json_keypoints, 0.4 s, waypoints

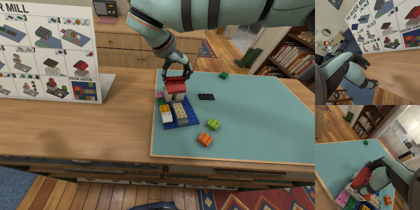R 568 -129 103, 4 2 -100, 6 -100 -1, 59, tips 14 4 105, 17 76 105, 3 76 105. L 437 321 151, 0 0 -100, -77 -64 0, 44, tips 12 -11 104, 18 -67 105, 3 -67 105. Base. Head -9 32. Camera 250 -12 348, 63 -13 -77, -14 -99 5
{"right": {"points": [563.6, -130.8, 223.3, 565.9, -89.4, 103.9, 570.6, -168.3, 102.8], "thumb": [14.3, 4.4, 104.5], "index": [17.0, 75.8, 105.4], "middle": [3.1, 76.2, 105.2]}, "left": {"points": [437.0, 321.9, 271.0, 412.3, 301.0, 151.0, 461.6, 342.0, 150.9], "thumb": [12.1, -10.5, 104.5], "index": [18.1, -67.5, 105.4], "middle": [3.1, -67.1, 105.1]}, "base": [0.0, 0.0, 0.000], "head": [-0.149, 0.551]}

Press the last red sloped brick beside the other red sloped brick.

{"right": {"points": [562.4, -127.2, 220.6, 564.6, -93.9, 100.9, 569.1, -158.8, 100.6], "thumb": [13.3, 16.4, 104.5], "index": [17.5, 67.7, 105.8], "middle": [3.3, 71.5, 104.9]}, "left": {"points": [436.6, 322.6, 271.0, 412.4, 301.4, 151.0, 461.7, 342.4, 151.0], "thumb": [12.1, -10.6, 104.5], "index": [18.1, -67.6, 105.4], "middle": [3.1, -67.2, 105.0]}, "base": [0.0, 0.6, 0.001]}
